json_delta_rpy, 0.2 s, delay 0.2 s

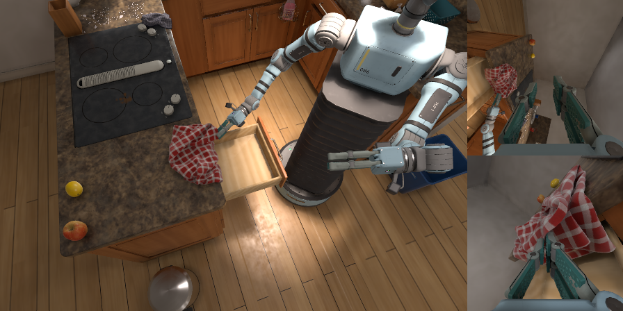R 392 -506 919, 95 -30 -13, -29 -59 -75, 2. L 553 -45 1353, 39 -89 -24, 23 -16 96, 30. Camera 923 -159 1970, -39 -20 -90, -45 89 0

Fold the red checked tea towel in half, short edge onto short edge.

{"right": {"position": {"x": 2.8, "y": 4.4, "z": 1.7}, "rotation": {"roll": 7.5, "pitch": -2.4, "yaw": -1.9}, "grip": 0.00}}
